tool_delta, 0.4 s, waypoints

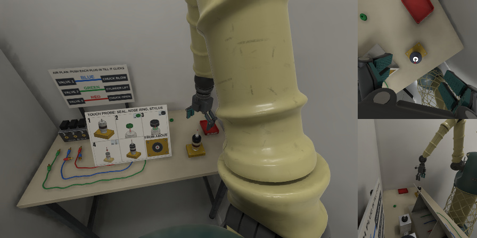R 104 499 572, -1 100 0, 72 1 -70, 112. Base. Head -40 40. Camera 738, 0 64 77, 100 0 0

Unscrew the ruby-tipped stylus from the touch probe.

R497497504500500507460 B500500501 E501500
